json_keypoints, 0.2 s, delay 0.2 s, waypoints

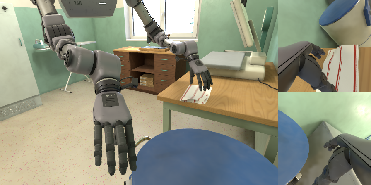R 732 -115 873, 22 -13 -97, 97 -11 23, 96, tips 15 -12 123, 26 105 124, 5 106 125, -16 106 122, -40 102 103. L 400 449 821, 5 8 -100, -97 24 -3, 96, tips 16 12 123, 26 -106 124, 5 -106 125, -16 -106 122, -39 -101 104. Base. Camera 1012 -196 1136, -83 40 -38, 44 90 -4
{"right": {"points": [706.5, -99.4, 989.3, 676.3, -108.7, 859.8, 788.4, -121.4, 886.5], "thumb": [15.0, -12.0, 123.1], "index": [25.9, 105.4, 124.4], "middle": [5.0, 106.3, 125.3], "ring": [-16.1, 106.2, 121.7], "little": [-39.7, 102.0, 103.2]}, "left": {"points": [393.6, 439.5, 940.0, 343.3, 463.0, 818.8, 455.9, 435.5, 822.3], "thumb": [15.6, 11.9, 123.1], "index": [26.0, -105.8, 123.9], "middle": [5.0, -106.3, 125.5], "ring": [-16.1, -106.2, 121.9], "little": [-39.5, -101.0, 103.8]}, "base": [0.0, 0.0, 0.000]}

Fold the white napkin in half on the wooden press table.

{"right": {"points": [706.5, -100.0, 989.8, 676.1, -109.8, 860.4, 788.3, -122.3, 886.9]}, "left": {"points": [355.4, 461.2, 943.2, 305.1, 478.5, 821.0, 419.1, 457.6, 826.2], "thumb": [15.7, 12.0, 123.4], "index": [26.1, -105.8, 123.9], "middle": [5.0, -105.8, 125.5], "ring": [-16.1, -105.8, 121.8], "little": [-40.2, -102.5, 103.5]}, "base": [0.5, -0.1, 0.000]}
